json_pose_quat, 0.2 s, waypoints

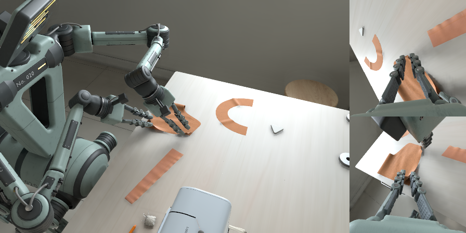R 457 111 42, 60 55 -58, 28 -83 -48, 15. L 585 120 46, 51 20 -84, -42 -79 -45, 15. Camera 833 -577 768, -27 69 -67, 93 37 1
{"right": {"position": [0.457, 0.111, 0.042], "rotation": [0.290, -0.888, -0.044, -0.353], "gripper": 0.015}, "left": {"position": [0.585, 0.120, 0.046], "rotation": [0.177, -0.919, 0.272, -0.225], "gripper": 0.015}}

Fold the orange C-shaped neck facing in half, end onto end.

{"right": {"position": [0.455, 0.088, 0.062], "rotation": [0.226, -0.907, -0.050, -0.351], "gripper": 0.012}, "left": {"position": [0.591, 0.133, 0.066], "rotation": [0.123, -0.929, 0.245, -0.250]}}
